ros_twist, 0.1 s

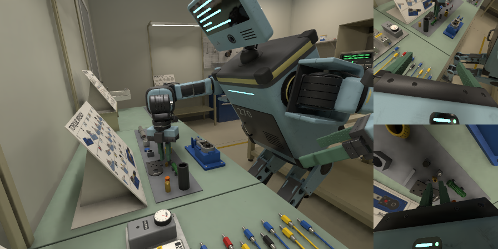R 501 -14 41, 0 0 -100, -81 59 0, 16. L 274 406 195, 34 -75 -58, -91 -41 0, 110. Base. Camera 631 651 368, -31 -91 -28, -94 34 -6

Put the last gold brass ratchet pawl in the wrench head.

right_twist: {linear: {x: -0.001, y: 0.000, z: -0.009}, angular: {x: 0.00, y: 0.00, z: 0.00}}
right_gripper: {position: 0.016}
left_twist: {linear: {x: 0.000, y: 0.000, z: 0.000}, angular: {x: 0.00, y: 0.00, z: 0.00}}
left_gripper: {position: 0.110}
cmd_vel: {linear: {x: 0.000, y: 0.000}, angular: {z: 0.00}}
